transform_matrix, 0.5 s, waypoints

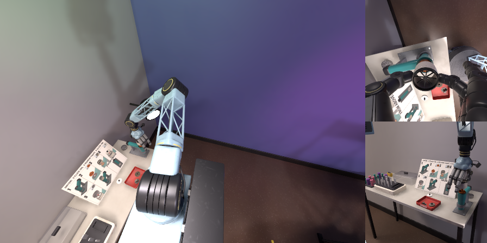R 483 -484 216, 0 1 -100, -94 35 0, 51, tips 0 -39 165, 30 97 176, 0 35 163, -30 94 176. Camera -44 123 1234, 15 -67 -73, -98 -21 0
matrix: -0.352 -0.936 0.000 0.483 -0.936 0.352 0.005 -0.484 -0.005 0.002 -1.000 0.216; gripper: 0.051; thumb: 0.000 -0.039 0.165; index: 0.030 0.097 0.176; middle: 0.000 0.035 0.163; ring: -0.030 0.094 0.176

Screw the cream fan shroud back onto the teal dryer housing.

matrix: -0.335 -0.942 0.003 0.484 -0.942 0.335 0.001 -0.485 -0.002 -0.003 -1.000 0.207; gripper: 0.036; thumb: 0.000 -0.021 0.158; middle: 0.000 0.013 0.155; ring: -0.030 0.095 0.176
